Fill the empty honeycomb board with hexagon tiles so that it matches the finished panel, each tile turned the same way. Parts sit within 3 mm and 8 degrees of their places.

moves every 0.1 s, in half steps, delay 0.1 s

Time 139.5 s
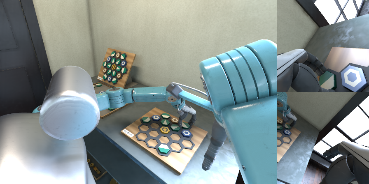C528 R548565306499600500582501557096t515488623i521606624m504606625e539568242 L568630405500600500405500468047t515485625i521423626m504423625e474595411

L500480500t500499500
L498476502
L486476508
L472482518
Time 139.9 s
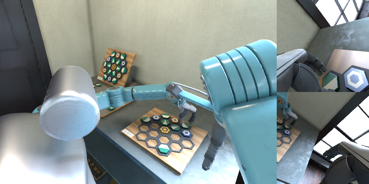C528 R548565306499600500582501557096t515488623i521606624m504606625e539568242 L567626405500600500405500468046t515484625i521423626m504423625e474593411

L450488528500502500500e459498560
L432494535
L416496541500504500500
L408496545500504502500
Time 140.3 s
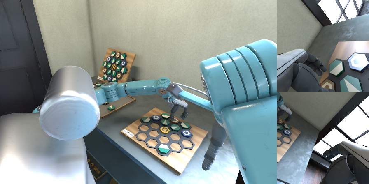C528 R548565306499600500582501557096t515488623i521606624m504606625e539568242 L555623412501600500405501469046t515484625i521423626m504423625e466592423

L402496547498504502500e415506571
L400498549498504502500
L400498549500504502500
L400498547500504502500
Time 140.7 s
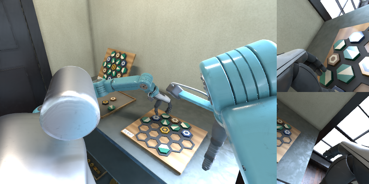C528 R548565306499600500582501557096t515488623i521606624m504606625e539568242 L534622422501600500404501472046t515484625i521423626m504423625e448595438

L400496547498504502500
L400496551498504502500e398502531
L400498553500504502500
L400498551500504502500
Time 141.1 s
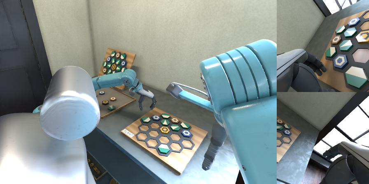C528 R548565306499600500582501557096t515488623i521606624m504606625e539568242 L513622432501600500403501474046t515484625i521423626m504423625e426597447

L400500551500504502500
L400498551498504502500
L400498551498504502500
L402498551500504502500
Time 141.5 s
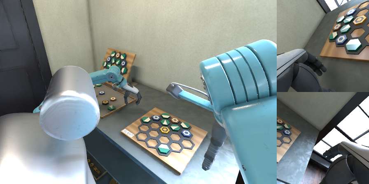C528 R548565306499600500582501557096t515488623i521606624m504606625e539568242 L491621443501600500403501477046t515484625i521423626m504423625e403598449

L402500551500504500500
L400502551
L400502549500504502500
L402502547500504502500
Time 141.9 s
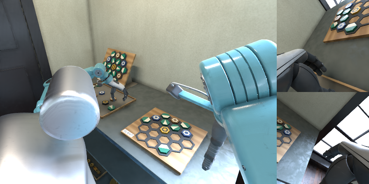C528 R548565306499600500582501557096t515488623i521606624m504606625e539568242 L470621454501600500402501480046t515484625i521423626m504423625e380597443

L402500549
L400500549500504502500e436496457
Re500500500 L402498549
L404498551500504500500e456500466
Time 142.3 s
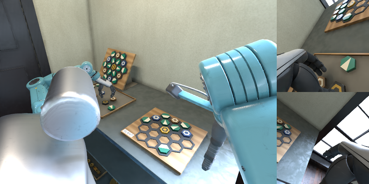C528 R548565306499600500582501557096t515488623i521606624m504606625e539569242 L448622464500600500401500483046t515484625i521423626m504423625e364595434

L402496549500504500500
L406504549
L406506551500504502500
L400504551500504502500
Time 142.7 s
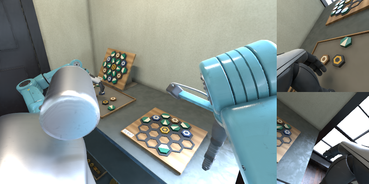C528 R549565306499600500582501557096t515488623i521606624m504606625e539568242 L427622475500600500401500485046t515484625i521423626m504423625e356594427

L400502549500504502500
L400502549500504502500
L400502549
L404506549500504502500
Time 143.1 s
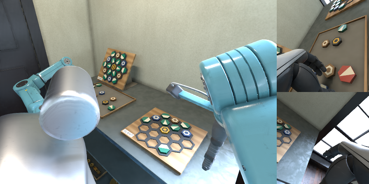C528 R548565306499600500582501557096t515488623i521606624m504606625e539568242 L405622486501600500401500488046t515484625i521423626m504423625e353594424

L414506545
L428506539502502502500
L442508529502502502500
L456510524500502502500
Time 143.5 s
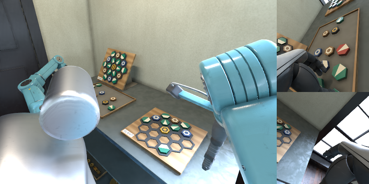C528 R548565306499600500582501557096t515488623i521606624m504606625e539568242 L388623494501600500400501490046t515484625i521423626m504423625e357594428

L472512516
L484516508
L492518504
L498518502
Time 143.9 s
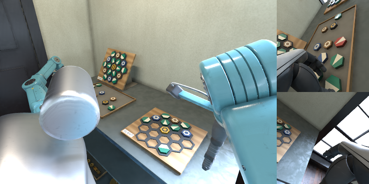C528 R548565306499600500582501557096t515488623i521606624m504606625e539568242 L382626497500600500400500491046t515484625i521423626m504423625e360594431

L502514500
L502512500
hold
L500502500
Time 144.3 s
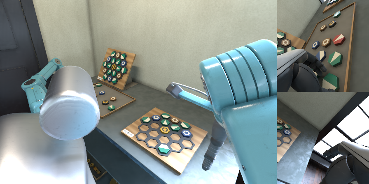C528 R548565306499600500582501557096t515488623i521606624m504606625e539568242 L382629497500600500400500491046t515484625i521423626m504423625e360594430

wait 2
Lt500501500i500498500m500498500
L500502500
L500506500m500499500
L500508500
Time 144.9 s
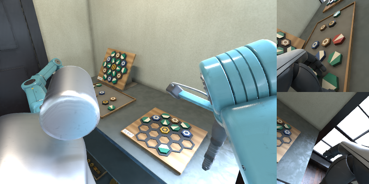C528 R548565306499600500582501557096t515488623i521606624m504606625e539568242 L382630497500600500400500491048t515484625i521422626m504421626e359594430

L498510500
L498510500
L500510500
L500508500
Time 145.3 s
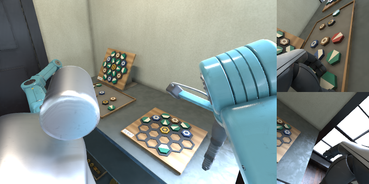C528 R548565306499600500582501557096t515488623i521606624m504606625e539568242 L382632497500600500400500491048t515485625i521421626m504421626e359595430

L500508500
hold
L502502500
hold
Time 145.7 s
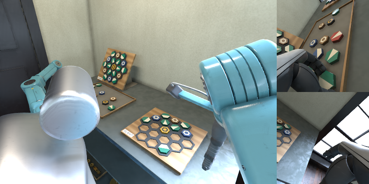C528 R548565306499600500582501557096t515488623i521606624m504606625e539568242 L382633497500600500400500491048t515485625i521421626m504421626e359595430

hold
Lt501497500i500503500m500503500
Lt501494500i500505500m500505500
Li500505500m500505500
Lt500495500i500506500m500505500
Lt500497499i500502499m500501499
Lt500492498i500505499m500502499
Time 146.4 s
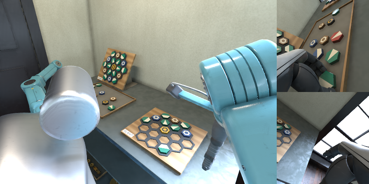C528 R548565306499600500582501557096t515488623i521606624m504606625e539568242 L382633497500600500400500491041t515482625i521426626m504425626e359595430

Lt501486497i500507498m500503498
Li500508499m500504499
Lt501487498i500509499m500505499
hold
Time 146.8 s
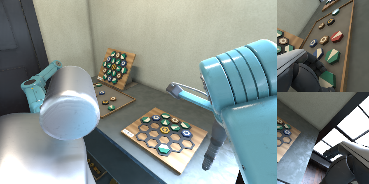C528 R548565306499600500582501557096t515488623i521606624m504606625e539568242 L382633497500600500400500491039t515480624i521426625m504425625e359595430

hold
hold
L498480500
L500464498
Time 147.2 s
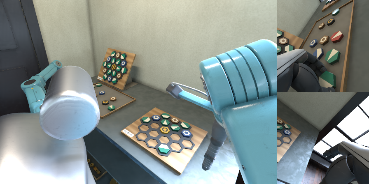C528 R548565306499600500582501557096t515488623i521606624m504606625e539568242 L382633497500600500400500491039t515480624i521426626m504426625e359595430

L512464490e498504498
L526476482
L546484470500498500500
L564488457
